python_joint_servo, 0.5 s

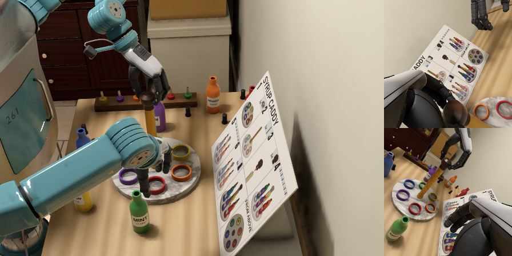R joints 92 43 -76 89 110 -71 -40, 510 -146 246, 0 0 -100, 11 99 0, 59, tips 15 10 124, 21 84 125, 4 84 125. L joints 131 41 -117 134 68 -64 88, 423 119 258, 0 -1 -100, -98 21 0, 32, tips 15 -19 124, 24 -68 125, 6 -64 126. Torso joints 327. Base. Camera 790 -874 1026, -20 74 -64, 97 23 -4
right.servo_j([1.598, 0.748, -1.331, 1.549, 1.912, -1.244, -0.700])
right.gripper.move(0.059)
right.move_thumb(0.015, 0.010, 0.124)
right.move_index(0.021, 0.084, 0.125)
right.move_middle(0.004, 0.084, 0.125)
left.servo_j([2.286, 0.715, -2.034, 2.339, 1.185, -1.117, 1.531])
left.gripper.move(0.032)
left.move_thumb(0.015, -0.019, 0.124)
left.move_index(0.024, -0.068, 0.125)
left.move_middle(0.006, -0.064, 0.126)
torso.move(0.327)
base.move(0.000, 0.000, 0.000)

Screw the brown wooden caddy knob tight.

right.servo_j([1.600, 0.750, -1.331, 1.555, 1.911, -1.244, -0.696])
right.gripper.move(0.060)
left.servo_j([2.261, 0.841, -2.037, 2.296, 1.308, -0.883, 0.993])
left.gripper.move(0.017)
left.move_thumb(0.014, -0.033, 0.121)
left.move_index(0.023, -0.058, 0.123)
left.move_middle(0.006, -0.055, 0.122)
